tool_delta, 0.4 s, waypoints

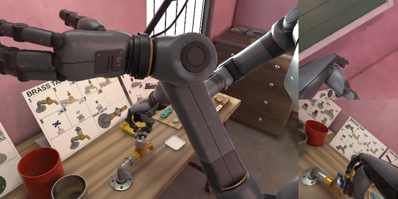R -30 548 641, -1 100 -3, -79 1 62, 5, tips 16 30 107, 25 58 110, 6 45 63, -13 42 57. L -158 96 332, -86 -17 49, 49 2 87, 96, tips 17 13 122, 29 -106 123, 6 -107 125, -18 -107 121. Base. Camera 721, 0 55 84, 100 0 0

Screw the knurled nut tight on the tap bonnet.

R501499501499498464505t499497500i500504500m500500500r500499500 L500500500500500500500 B500500500
